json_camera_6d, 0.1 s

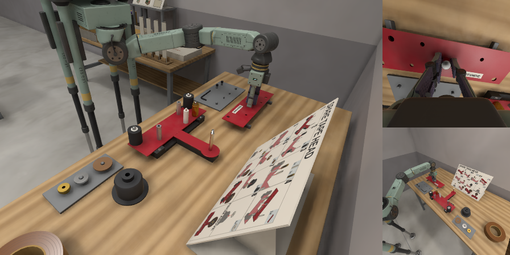R 256 -111 935, -5 79 61, -44 53 -73, 21. Base. Camera 522, 5 -79 -61
{"arm": {"position": [0.256, -0.111, 0.935], "rotation": [0.897, 0.304, -0.319, -0.438, 0.530, -0.726], "gripper": 0.021}, "base": [0.000, 0.000, 0.000]}

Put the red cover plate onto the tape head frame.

{"arm": {"position": [0.258, -0.129, 0.922], "rotation": [0.897, 0.304, -0.320, -0.439, 0.531, -0.725], "gripper": 0.007}, "base": [0.000, 0.000, 0.000]}
